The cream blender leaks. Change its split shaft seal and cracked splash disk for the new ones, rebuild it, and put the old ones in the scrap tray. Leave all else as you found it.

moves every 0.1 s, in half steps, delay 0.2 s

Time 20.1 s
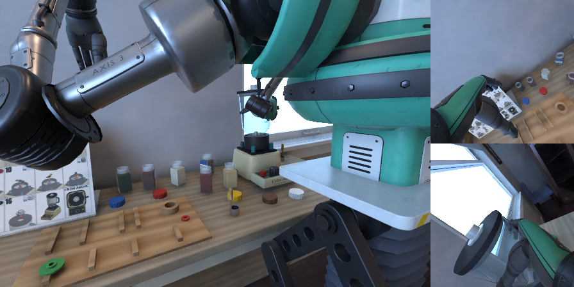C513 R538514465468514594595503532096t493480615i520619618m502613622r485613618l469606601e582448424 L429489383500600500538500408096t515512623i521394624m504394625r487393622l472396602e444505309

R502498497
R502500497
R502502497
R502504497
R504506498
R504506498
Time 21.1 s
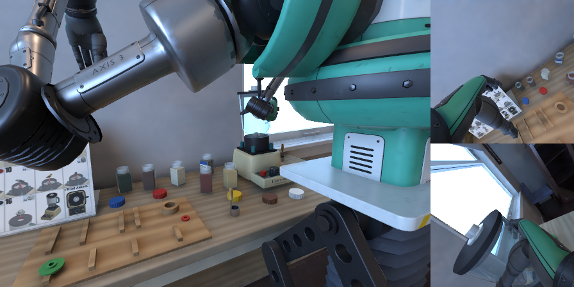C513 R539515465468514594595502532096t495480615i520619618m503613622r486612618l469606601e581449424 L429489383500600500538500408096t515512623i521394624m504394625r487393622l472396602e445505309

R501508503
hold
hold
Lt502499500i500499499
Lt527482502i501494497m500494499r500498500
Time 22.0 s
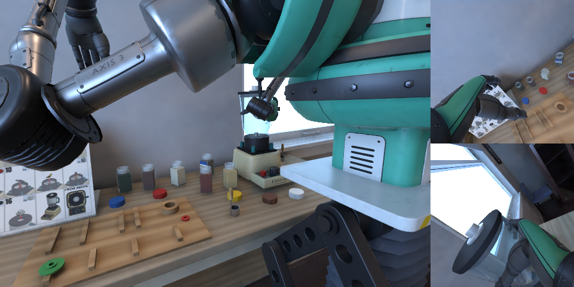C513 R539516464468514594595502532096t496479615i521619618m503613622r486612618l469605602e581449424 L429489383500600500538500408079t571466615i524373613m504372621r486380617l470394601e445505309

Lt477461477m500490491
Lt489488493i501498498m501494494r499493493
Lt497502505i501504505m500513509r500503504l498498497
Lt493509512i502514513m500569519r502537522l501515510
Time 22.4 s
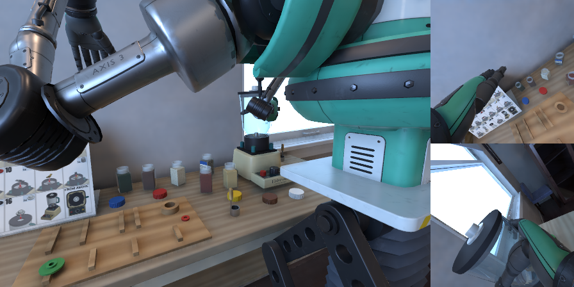C513 R539516464468514594595502532096t496479615i521619618m503613622r486612618l469605602e581449424 L429489383500600500538500408029t560399575i526360600m504350605r482356598l462382591e444505309

Lt485515515i502520516m501604486r506588510l508556512
Lt476518512i502521514m501584450r507597463l516579482
Lt481511505i501513507m501536444r505559441l513558455
Lt489507503i500510505r502516457l510521458
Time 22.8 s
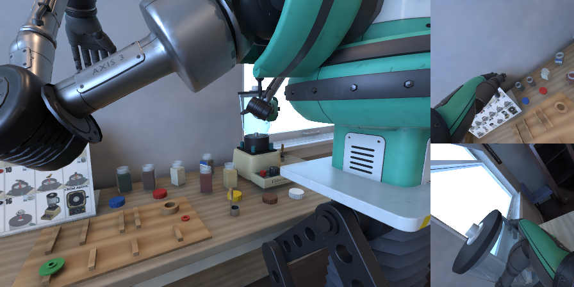C513 R539516464468514594595502532096t496479615i521619618m503613622r486612618l469605602e581449424 L429489383500600500538500408000t544414592i529380617m505455595r488448605l468443600e444505309

Lt496503501
Lt500503501m500499497r500499494l501500494
L501502503t500502501l500499496
L505504506501504498500t500502500r500499497e502500494
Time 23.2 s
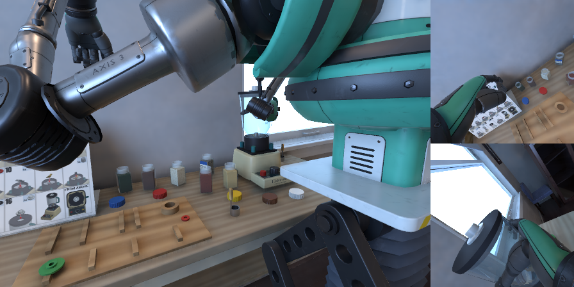C513 R539516464468514594595502532096t496479615i521619618m503613622r486612618l469605602e581449424 L429489383500600500538500408000t533420594i529389622m505460565r490463561l478464558e445505309

L513510514503510499500e502500487
L524516521506518499500l500500499e502502482
L533526530507524497500e505504479
L540530537511530495500e509510484
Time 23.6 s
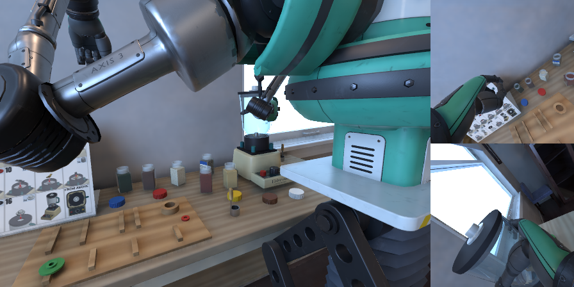C513 R539516464468514594595502532096t496479615i521619618m503613622r486612618l469605602e581449424 L431491385501600502532501405000t533422594i529390622m505459564r490462559l478463555e445505307

L544534542511532495500
L545540543511532495500
L547538542511532495500
L548538543512534494500
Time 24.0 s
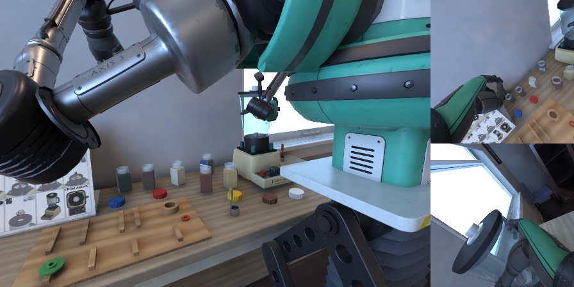C513 R539516464468514594595502532096t496479615i521619618m503613622r486612618l469605602e581449424 L440498393504600508511507401000t533422594i529390622m505459564r490462559l478463555e447508305

L548536543513534495500
L547538545513534495500
L544538545512534496500
L544536545511534495500
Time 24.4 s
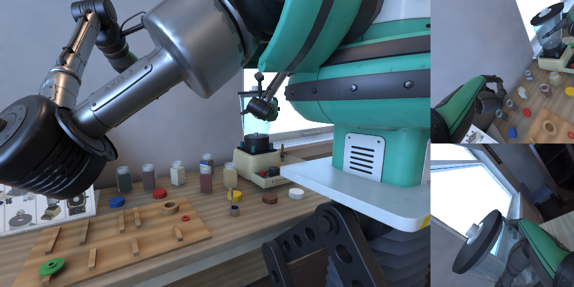C513 R539516464468514594595502532096t496479615i521619618m503613622r486612618l469605602e581449424 L450505401510598514488515402000t533422594i529390622m505459564r490462559l478463555e450514308

L545536543511532495500
L545536543511532495500
L545536543512532496500
L545534543513534495500
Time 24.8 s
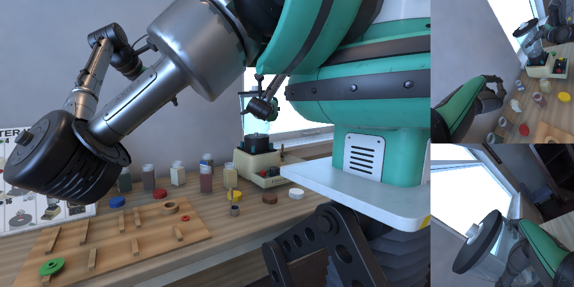C513 R539516464468514594595502532096t496479615i521619618m503613622r486612618l469605602e581449424 L461513411518597518464524410000t533422594i529390622m505459564r490462559l478463555e452518313

L545536543511534495500
L545536543511534495500
L545536543511532495500
L544536545513532495500
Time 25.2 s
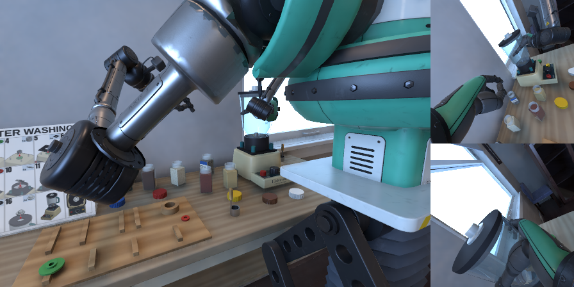C513 R539516464468514594595502532096t496479615i521619618m503613622r486612618l469605602e581449424 L469519419525595520446531421000t533422594i529390622m505459564r490462559l478463555e455522321

L544534545512532496500
L544534545511532495500
L543534544511534495500
L538534541511534495500
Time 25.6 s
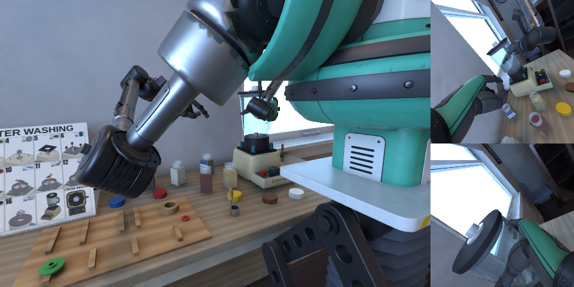C513 R539516464468514594595502532096t496479615i521619618m503613622r486612618l469605602e581449424 L479526428532592521431539438000t533422594i529390622m505459564r490462559l478463555e459525331

L537532538511530495500
L544532538509524497500
L555536543506516499500
L567542551
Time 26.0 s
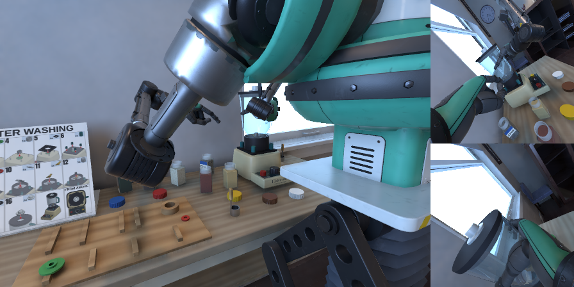C513 R539516464468514594595502532096t496479615i521619618m503613622r486612618l469605602e581449424 L487533436540589520421545457000t533422594i529390622m505459564r490462559l478463555e464525342

L574544555
L570540550
L557532541
L538520529
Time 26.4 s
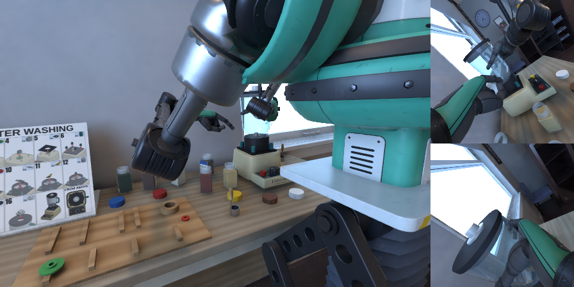C513 R539516464468514594595502532096t496479615i521619618m503613622r486612618l469605602e581449424 L501541446541589519420545460000t533422594i529390622m505459564r490462559l478463555e471527350

L522512518
hold
hold
hold
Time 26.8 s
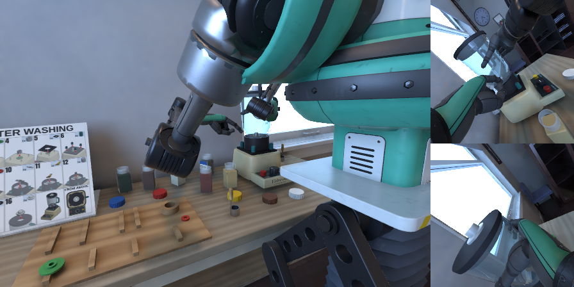C513 R539516464468514594595502532096t496479615i521619618m503613622r486612618l469605602e581449424 L507544450540589519420545460000t533422594i529390622m505459564r490462559l478463555e475527353

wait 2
L498502503
hold
L498500503
hold
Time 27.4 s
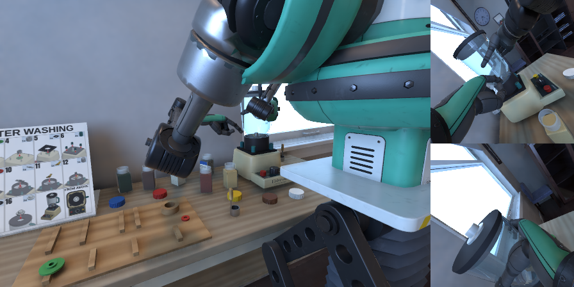C513 R539516464468514594595502532096t496479615i521619618m503613622r486612618l469605602e581449424 L507545450540589520420545460000t533422594i529390622m505459564r490462559l478463555e475527353

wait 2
L504504505
L509510508
L518516512501500498500
L521518515
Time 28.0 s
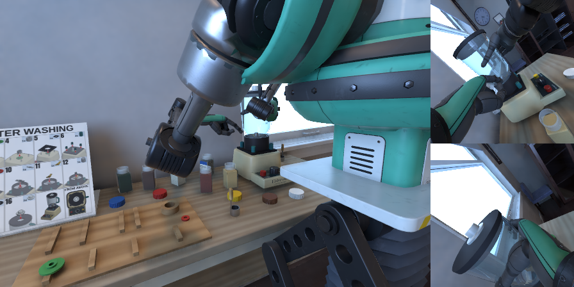C513 R539516464468514594595502532096t496479615i521619618m503613622r486612618l469605602e581449424 L507545451540589520420545460000t533422594i529390622m505459564r490462559l478463555e475527354

L520518514
L513512509
L507506505
hold
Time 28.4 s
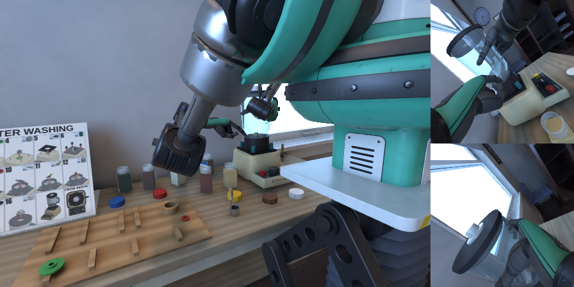C513 R539516464468514594595502532096t496479615i521619618m503613622r486612618l469605602e581449424 L511548453541589520420546460000t533422594i529390622m505459564r490462559l478463555e478527355

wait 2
L501502503
L501504503
L502506504
L502506504
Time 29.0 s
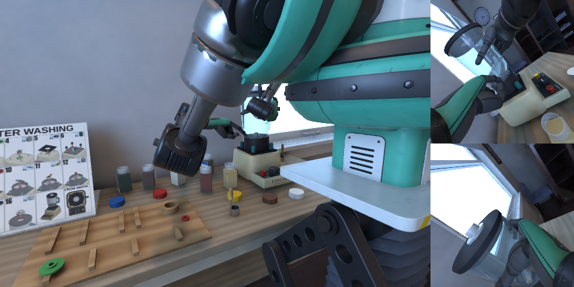C513 R539516464468514594595502532096t496479615i521619618m503613622r486612618l469605602e581449424 L512549453541589520420546460000t533422594i529390622m505459564r490462559l478463555e478527355

L502504504
L501504503
L501504503
L501504503
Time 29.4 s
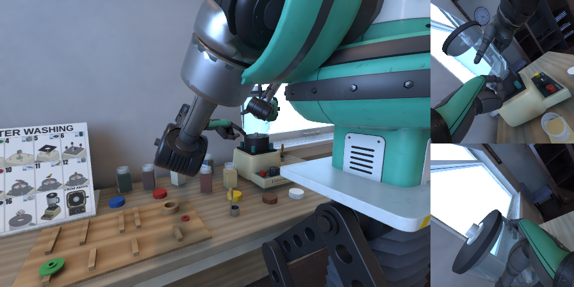C513 R539516464468514594595502532096t496479615i521619618m503613622r486612618l469605602e581449424 L512550454541589520420546460000t533422594i529390622m505459564r490462559l478463555e478527356

L501502503
L501502503
L501504503
L502504504
L502504504
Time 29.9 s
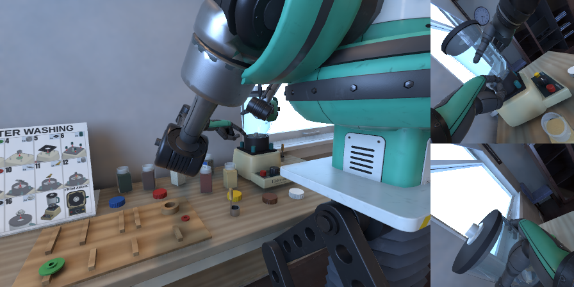C513 R539516464468514594595502532096t496479615i521619618m503613622r486612618l469605602e581449424 L512550454541589520420546460000t533422594i529390622m505459564r490462559l478463555e479528356

L502504504
L502504504
L502504504
L501504503i500499499
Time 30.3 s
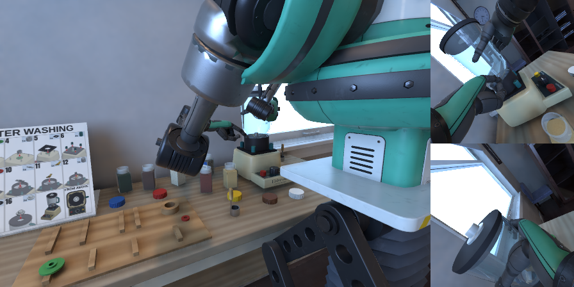C513 R539516464468514594595502532096t496479615i521619618m503613622r486612618l469605602e581449424 L513551454541589520420546460000t533422594i529390622m505459564r490462559l478463555e479527356

L501506503501500503500
hold
R501500503500500500500 L499500502500500500500i499501500
L502500501
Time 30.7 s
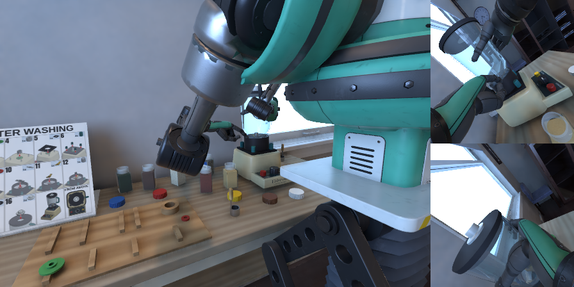C513 R539516464468514594595502532096t496479615i521619618m503613622r486612618l469605602e581449424 L513551455540589521420545461000t533422594i529389621m505459564r490462559l478463555e479527356

hold
hold
Li500501501
R499502502
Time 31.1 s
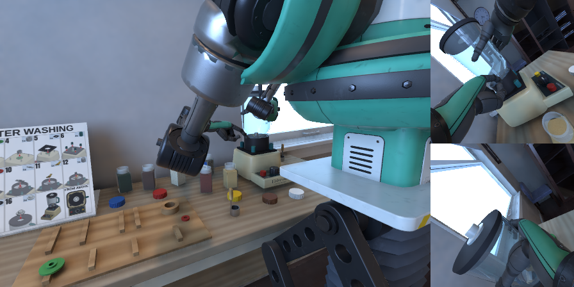C513 R539516464468514594595503532096t495480615i521619618m503613622r486612618l469605602e582449424 L513551455541589521420546461000t533422594i528390621m505459564r490462559l478463555e479528356

L500502500499500502500
L502500501
hold
L502498501
L502498501i501500500
L499496502
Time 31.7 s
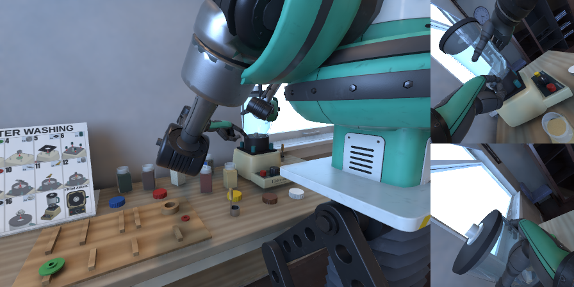C513 R539516464468514594595503532096t495480615i521619618m503613622r486612618l469605602e582449424 L513551454541589520420546460000t533422594i528391622m505459564r490462559l478463555e479528356

L499496502i501499499
L501496503
L501496503i500499500
L501496503
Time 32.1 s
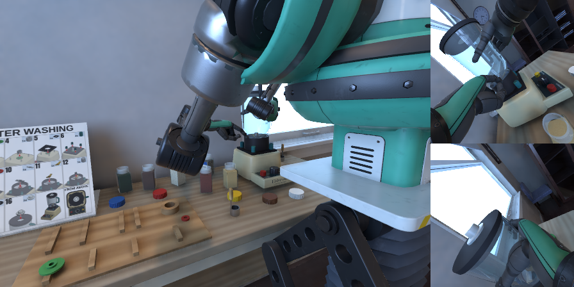C513 R539516465468514594595503532096t495480615i521619618m503613622r486612618l469605602e582449424 L513550455540589520420545461000t533422594i529390621m505459564r490462559l478463555e479527357

L502498501
L503498502
L505500503
L504500505i500499499
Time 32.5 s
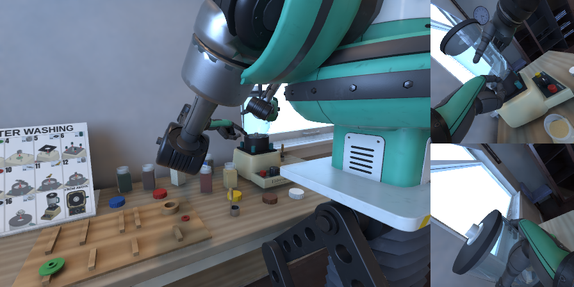C513 R539516465468514594595503532096t495480615i521619618m503613622r486612618l469605602e582449424 L513550455540589520420545461000t533422594i529390622m505459564r490462559l478463555e479527357

hold
L503500502i499498499
R500500500500500500500 L500500500
Li499497499
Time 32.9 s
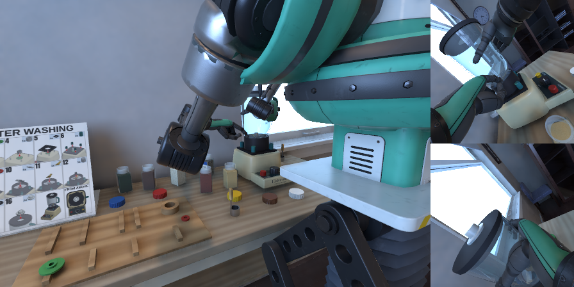C513 R539516465468514594595503532096t495480615i521619618m503613622r486612618l469605602e582449424 L514550455540589520420545461000t533422594i529392622m505459564r490462559l478463555e479527357

hold
R499500502 Li499497498
Li499496498
hold
L502500501
L503506502
